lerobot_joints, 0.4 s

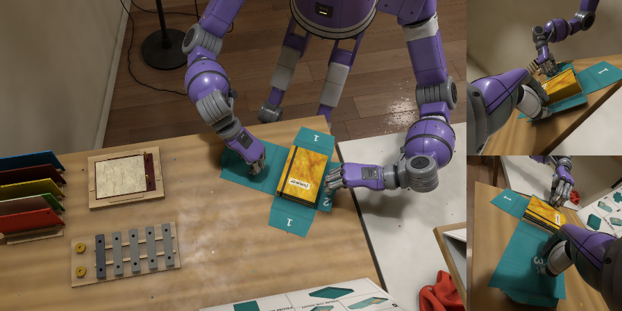R joints 66 21 -36 91 63 -84 -41, 510 -36 837, 0 -2 -100, 16 99 -2, 22, tips 15 28 124, 21 64 125, 4 65 125, -13 66 122. L joints 44 36 -4 90 96 -78 -67, 495 201 858, 14 -42 -89, -28 85 -45, 16, tips 14 -29 125, 21 -60 125, 4 -60 125, -12 -60 122. Torso joints 409. Base. Camera 1033 138 1902, -43 -18 -88, -40 92 0
{"right_j1.pos": 66.4, "right_j2.pos": 20.7, "right_j3.pos": -35.8, "right_j4.pos": 90.8, "right_j5.pos": 63.4, "right_j6.pos": -83.9, "right_j7.pos": -41.4, "right_grip.pos": 22, "right_thumb_x.pos": 15.2, "right_thumb_y.pos": 28.2, "right_thumb_z.pos": 124.2, "right_index_x.pos": 21.1, "right_index_y.pos": 64.1, "right_index_z.pos": 125.2, "right_middle_x.pos": 3.9, "right_middle_y.pos": 65.4, "right_middle_z.pos": 125.4, "right_ring_x.pos": -12.5, "right_ring_y.pos": 66.4, "right_ring_z.pos": 121.7, "left_j1.pos": 44.2, "left_j2.pos": 36.3, "left_j3.pos": -3.7, "left_j4.pos": 90.4, "left_j5.pos": 95.5, "left_j6.pos": -78.1, "left_j7.pos": -67.4, "left_grip.pos": 16, "left_thumb_x.pos": 13.6, "left_thumb_y.pos": -29.2, "left_thumb_z.pos": 125.4, "left_index_x.pos": 21.0, "left_index_y.pos": -59.9, "left_index_z.pos": 125.0, "left_middle_x.pos": 4.3, "left_middle_y.pos": -59.7, "left_middle_z.pos": 124.9, "left_ring_x.pos": -12.3, "left_ring_y.pos": -60.3, "left_ring_z.pos": 121.7, "t1.pos": 408.6, "forward.pos": 0.0, "left.pos": 0.0, "turn_left.pos": 0.0}

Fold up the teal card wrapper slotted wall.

{"right_j1.pos": 66.2, "right_j2.pos": 20.6, "right_j3.pos": -36.2, "right_j4.pos": 89.9, "right_j5.pos": 62.8, "right_j6.pos": -83.5, "right_j7.pos": -41.8, "right_grip.pos": 29, "right_thumb_x.pos": 15.2, "right_thumb_y.pos": 28.2, "right_thumb_z.pos": 124.0, "right_index_x.pos": 21.1, "right_index_y.pos": 76.4, "right_index_z.pos": 127.7, "right_middle_x.pos": 3.2, "right_middle_y.pos": 67.0, "right_middle_z.pos": 126.9, "right_ring_x.pos": -12.5, "right_ring_y.pos": 66.4, "right_ring_z.pos": 121.6, "left_j1.pos": 45.1, "left_j2.pos": 35.8, "left_j3.pos": -4.4, "left_j4.pos": 91.9, "left_j5.pos": 95.1, "left_j6.pos": -77.7, "left_j7.pos": -65.1, "left_grip.pos": 1, "left_thumb_x.pos": 19.9, "left_thumb_y.pos": -45.2, "left_thumb_z.pos": 121.1, "left_index_x.pos": 21.0, "left_index_y.pos": -60.0, "left_index_z.pos": 125.0, "left_middle_x.pos": 4.3, "left_middle_y.pos": -59.2, "left_middle_z.pos": 124.9, "left_ring_x.pos": -12.4, "left_ring_y.pos": -60.9, "left_ring_z.pos": 121.8, "t1.pos": 408.1, "forward.pos": 0.1, "left.pos": -0.1, "turn_left.pos": 0.0}
